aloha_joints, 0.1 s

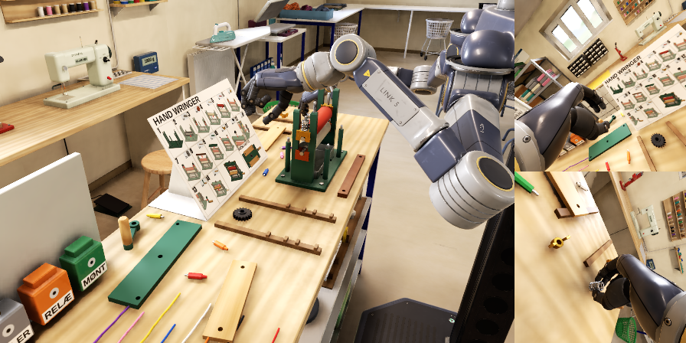R joints 61 62 -76 66 52 -49 -20, 616 -450 32, 10 -33 -94, 96 29 0, 14, tips 15 34 123, 21 64 125, 4 62 125, -13 58 121, -27 60 109. L joints 88 79 -61 116 66 -64 25, 490 355 313, 43 0 -90, -90 1 -43, 24, tips 15 -27 124, 23 -66 125, 6 -67 125, -10 -40 66, -21 -39 60. Torso joints 608. Base. Camera 158 1096 600, 37 -81 -47, -91 -41 0
[1.532, 1.377, -1.068, 2.032, 1.158, -1.109, 0.436, 0.26, 0.015, -0.027, 0.124, 0.023, -0.066, 0.125, 0.006, -0.067, 0.125, -0.010, -0.040, 0.066, -0.021, -0.039, 0.060, 1.071, 1.084, -1.332, 1.145, 0.900, -0.855, -0.346, 0.15, 0.015, 0.034, 0.123, 0.021, 0.064, 0.125, 0.004, 0.062, 0.125, -0.013, 0.058, 0.121, -0.027, 0.060, 0.109, 0.608, 0.000, 0.000, 0.000]

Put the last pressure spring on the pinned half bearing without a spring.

[1.533, 1.376, -1.068, 2.032, 1.158, -1.109, 0.435, 0.26, 0.015, -0.027, 0.124, 0.023, -0.067, 0.125, 0.006, -0.067, 0.125, -0.010, -0.041, 0.065, -0.021, -0.039, 0.060, 1.077, 1.129, -1.313, 1.181, 0.923, -0.911, -0.333, 0.00, 0.016, 0.042, 0.121, 0.020, 0.057, 0.123, 0.004, 0.060, 0.124, -0.013, 0.058, 0.121, -0.027, 0.061, 0.109, 0.608, 0.000, 0.000, 0.000]
